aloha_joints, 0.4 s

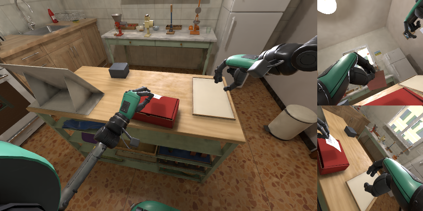R joints 59 41 -40 115 58 -73 14, 525 -77 1083, 21 12 -97, 74 63 24, 26, tips 15 28 123, 23 69 125, 6 69 124, -10 40 65, -21 39 59. L joints -20 18 1 129 -36 6 62, 472 185 1009, 88 -32 -36, -37 0 -93, 0, tips 15 -42 124, 24 -52 125, 6 -54 125, -10 -42 56, -22 -42 51. Torso joints 280. Base. Head 18 40. Camera 119 25 1337, 67 23 -71, 30 -95 -3
[-0.354, 0.312, 0.025, 2.252, -0.632, 0.104, 1.075, 0.00, 0.015, -0.042, 0.124, 0.024, -0.052, 0.125, 0.006, -0.054, 0.125, -0.010, -0.042, 0.056, -0.022, -0.042, 0.051, 1.031, 0.722, -0.695, 2.003, 1.011, -1.267, 0.240, 0.27, 0.015, 0.028, 0.123, 0.023, 0.069, 0.125, 0.006, 0.069, 0.124, -0.010, 0.040, 0.065, -0.021, 0.039, 0.059, 0.280, 0.000, 0.000, 0.000, 0.308, 0.700]

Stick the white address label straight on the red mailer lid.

[-0.210, 0.240, -0.005, 2.044, -0.637, 0.182, 1.022, 0.00, 0.017, -0.052, 0.121, 0.022, -0.045, 0.122, 0.006, -0.048, 0.122, -0.010, -0.043, 0.056, -0.021, -0.041, 0.052, 1.080, 0.562, -0.811, 1.860, 1.016, -1.286, 0.143, 0.20, 0.016, 0.035, 0.121, 0.023, 0.064, 0.124, 0.007, 0.065, 0.124, -0.010, 0.040, 0.064, -0.021, 0.039, 0.058, 0.280, 0.000, 0.000, 0.000, 0.308, 0.700]
